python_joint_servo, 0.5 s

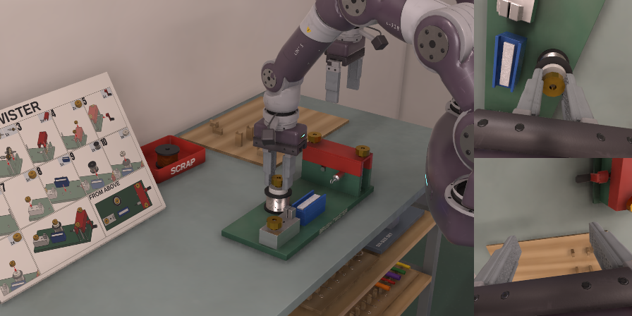R joints 34 19 11 116 0 33 -14, 345 -379 173, 0 0 -100, 34 94 0, 94. L joints -36 39 27 75 1 39 -70, 433 -81 79, 0 -1 -100, 97 -26 0, 29. Torso joints 691. Base. Camera 194 1313 790, 21 -88 -43, -97 -23 2
right.servo_j([0.587, 0.336, 0.189, 2.033, 0.000, 0.579, -0.236])
right.gripper.move(0.094)
left.servo_j([-0.622, 0.684, 0.467, 1.302, 0.014, 0.685, -1.224])
left.gripper.move(0.029)
torso.move(0.691)
base.move(0.000, 0.000, 0.000)

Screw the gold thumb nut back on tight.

left.servo_j([-0.623, 0.679, 0.472, 1.305, 0.009, 0.679, -2.015])
left.gripper.move(0.025)
